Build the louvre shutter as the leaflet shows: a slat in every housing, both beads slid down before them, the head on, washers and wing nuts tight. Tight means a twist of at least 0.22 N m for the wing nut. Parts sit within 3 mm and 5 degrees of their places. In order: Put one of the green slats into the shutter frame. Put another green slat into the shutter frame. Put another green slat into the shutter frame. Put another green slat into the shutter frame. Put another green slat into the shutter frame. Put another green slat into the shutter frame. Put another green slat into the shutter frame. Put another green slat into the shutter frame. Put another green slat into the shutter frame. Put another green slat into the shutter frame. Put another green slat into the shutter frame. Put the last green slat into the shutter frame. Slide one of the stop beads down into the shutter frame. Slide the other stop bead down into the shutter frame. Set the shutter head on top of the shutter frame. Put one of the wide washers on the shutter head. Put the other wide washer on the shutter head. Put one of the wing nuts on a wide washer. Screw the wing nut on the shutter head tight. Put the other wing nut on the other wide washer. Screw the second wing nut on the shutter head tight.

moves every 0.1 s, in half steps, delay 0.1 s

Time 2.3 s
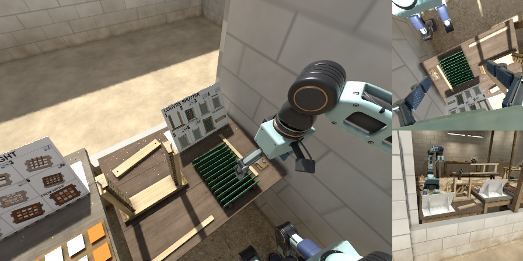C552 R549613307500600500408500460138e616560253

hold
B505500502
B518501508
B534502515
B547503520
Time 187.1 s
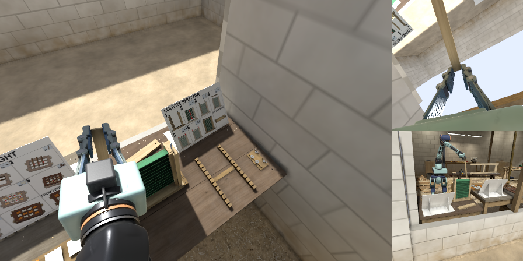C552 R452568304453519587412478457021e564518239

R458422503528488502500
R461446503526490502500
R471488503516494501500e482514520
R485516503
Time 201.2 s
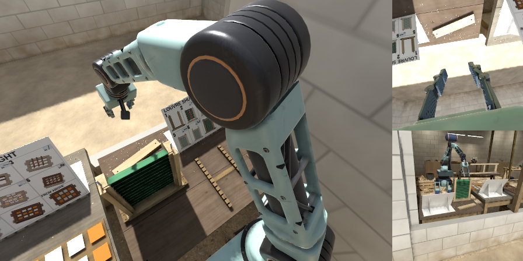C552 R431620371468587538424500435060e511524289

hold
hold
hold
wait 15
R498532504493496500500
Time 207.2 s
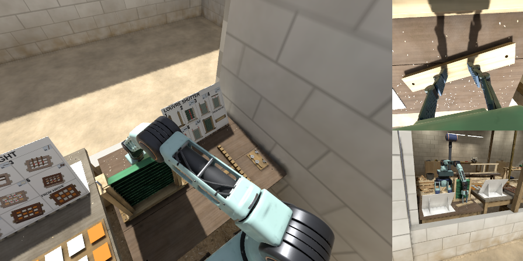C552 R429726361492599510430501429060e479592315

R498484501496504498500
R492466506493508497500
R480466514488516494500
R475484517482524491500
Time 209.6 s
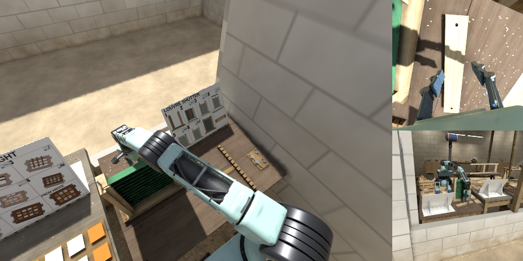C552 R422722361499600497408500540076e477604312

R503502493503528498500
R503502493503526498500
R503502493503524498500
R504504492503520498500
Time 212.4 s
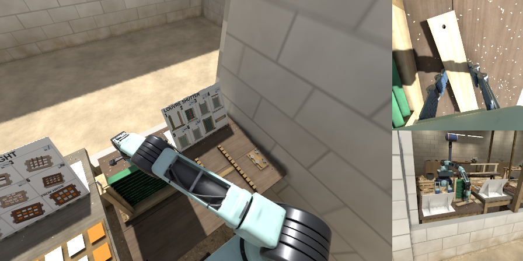C552 R423724358500600500425500566055e474603308

R502470499
hold
R500498500
hold
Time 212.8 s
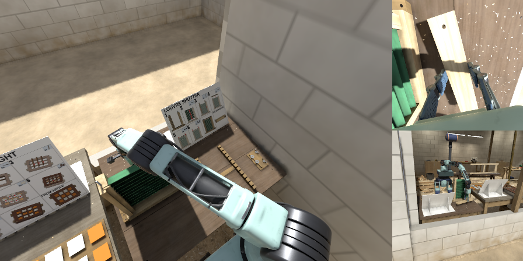C552 R423719357500600500425500566055e473597308

R500494500
R502468499497504502500
R502438496493506505500
R505418494491508504500
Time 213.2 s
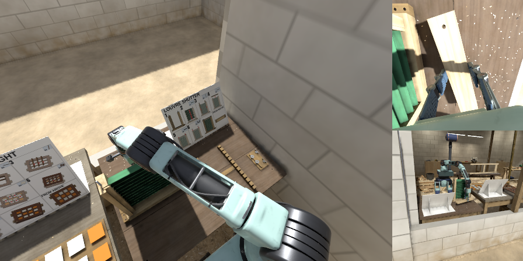C552 R423714357499600499426500567055e474594308

R506412491490508502500
R506406488490508502500
R506400488492508503500
R509400489492508503500
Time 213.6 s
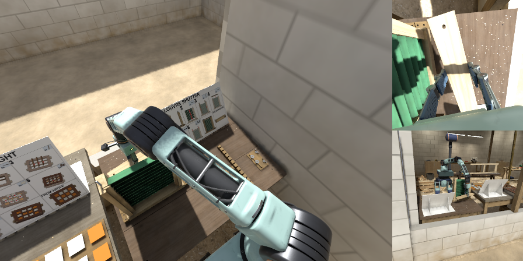C552 R425695355495600492430502572055e477577309

R508398487491510501500
R509400484493510500500
R509398484496508501500
R511400480497508500500
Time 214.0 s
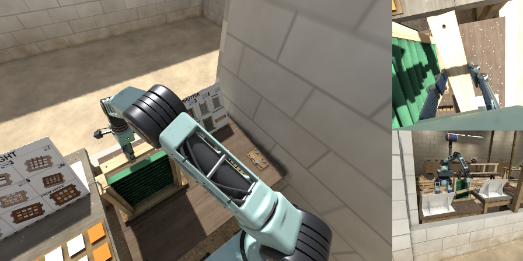C552 R426673352492599488436504576055e483561306

R511400478499510498500
R512404475502508496500
R512406472505506494500
R514406468509508492500
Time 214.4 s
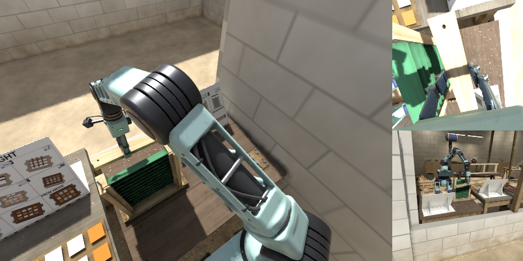C552 R429652347492599489441504580055e488546298

R515404463512508489500
R519410460513506491500
R519418460513506491500
R521444464
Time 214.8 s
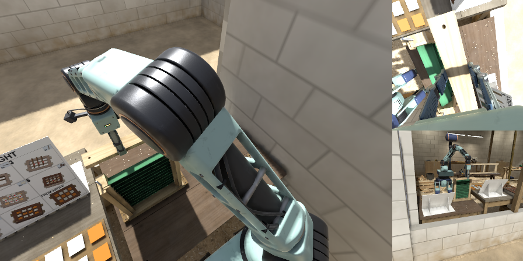C552 R433632339497600498446500584055e494534286

R520470466502502496500
R513490481500500497500
hold
hold
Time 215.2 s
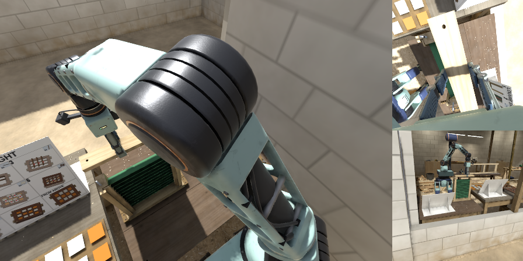C552 R436626333500600500447500585055e499528279

hold
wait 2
R499500498
hold
hold
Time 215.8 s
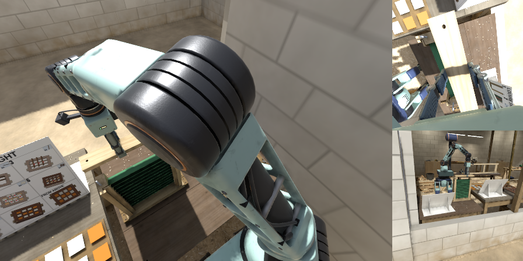C552 R436626333500600500447500585055e499528279

hold
R515498480
R527498459
R535496449500498500500
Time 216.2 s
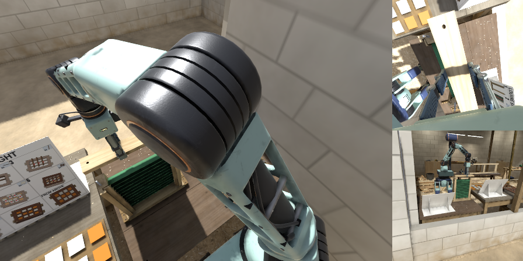C552 R438627330500600500447500585055e500527278

R535498449499498498500
R529506461
R519508472
R510506486
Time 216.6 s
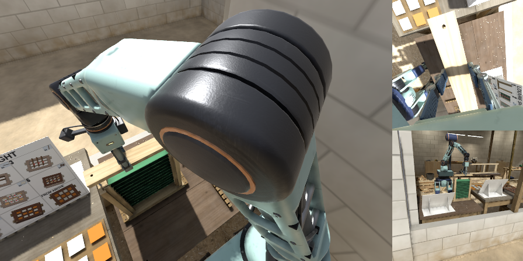C552 R444627320500600500446500584055e507521272

hold
hold
hold
R500500500
R498502501
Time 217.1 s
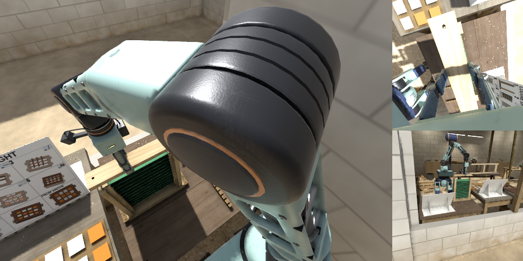C552 R445628319501600500446501584055e508521271

R498506501
R500508500
R502508499
R502508499
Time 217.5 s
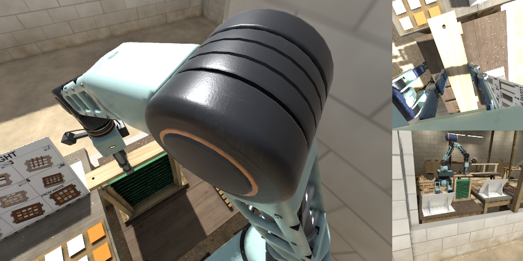C552 R445629319501600500446501584055e507521272

R500508500
R500508500
R500506500
hold
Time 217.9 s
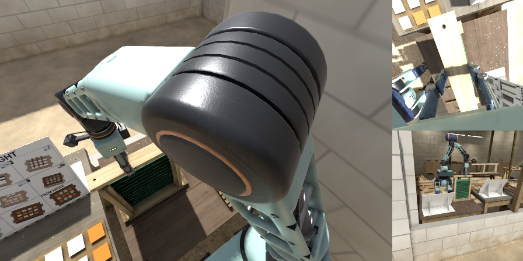C552 R445631319501600500446501584055e507522272

hold
hold
R500514500
R500530500
R500534500
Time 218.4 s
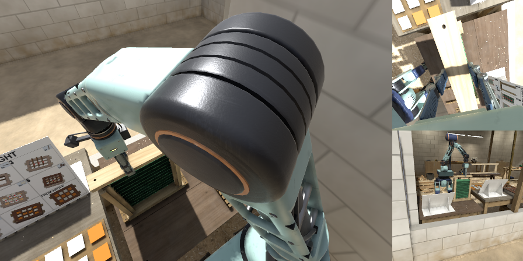C552 R445632319500600500446501584055e506522272

R502528499500500500515
R502516499
hold
hold
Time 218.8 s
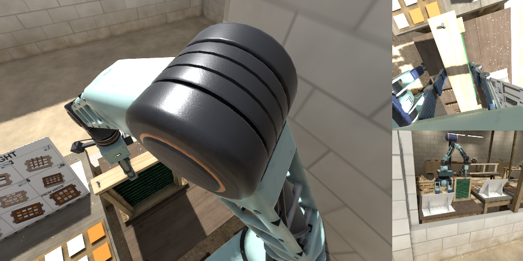C552 R445639319501600500446501584069e503523273

hold
hold
R507468503497498500460
R521440505497494500460
R555448513493484500460
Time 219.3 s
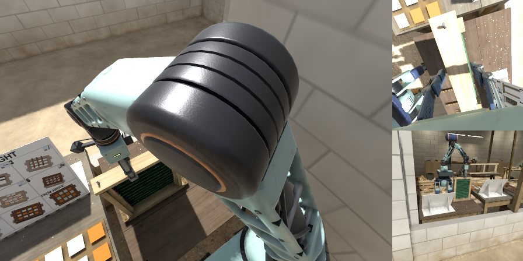C552 R445636319501600499445501584069e505523273

R589476519486474498500
R605494525485470496500
R605502522485470496500
R604506520486470498500
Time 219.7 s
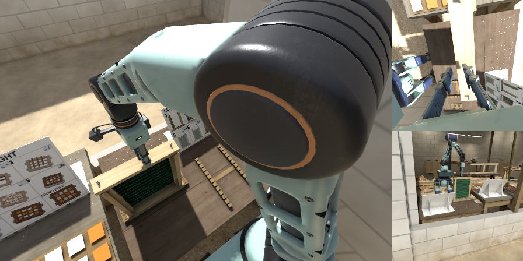C552 R462629322502600491432508573029e516518275

R606512523486468498500
R603520526488470496500
R600528528491470497500
R595534531494470499500
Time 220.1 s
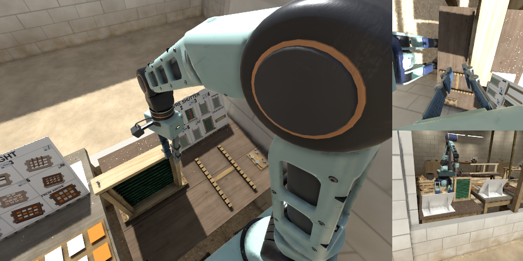C552 R485632326505598483417514555029e523516278

R593540533497472500500
R593548533498474501500
R588550532498474501500
R588554532498472501500e492514535
